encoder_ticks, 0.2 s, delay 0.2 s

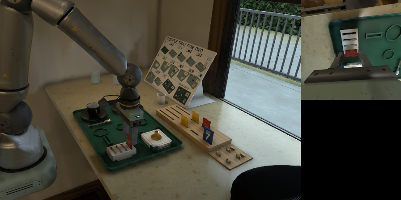R joints 36 9 9 127 -2 45 -24, 373 -172 70, 0 0 -100, 2 100 0, 52. Torso joints 521. Base. Camera 39 -835 566, 48 77 -43, 86 -51 3
2455,2145,2152,3488,2024,2560,1772,52,521,0,0,2048

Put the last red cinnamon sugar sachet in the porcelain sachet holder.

2443,2146,2155,3415,2025,2632,1781,52,521,0,0,2048
